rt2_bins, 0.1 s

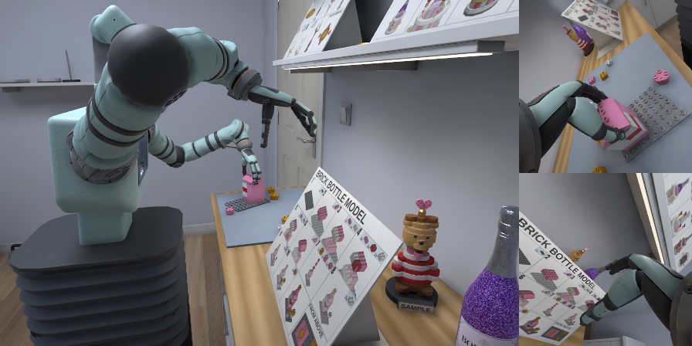R 413 -265 383, 16 -27 -95, 93 -27 23, 81, tips 13 -10 103, 18 89 104, 3 89 105. L 437 330 115, -2 -1 -100, -43 90 0, 58, tips 13 -5 104, 18 -76 106, 4 -76 105. Base. Camera 228 -883 504, 19 94 -29, 98 -20 -2

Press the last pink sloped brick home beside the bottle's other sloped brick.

0 128 128 128 128 128 128 0 128 128 128 128 128 128 128 128 128 128 128 127 128 128 128 117 128 130 128 129 127 128 128 126 128 128 128 128
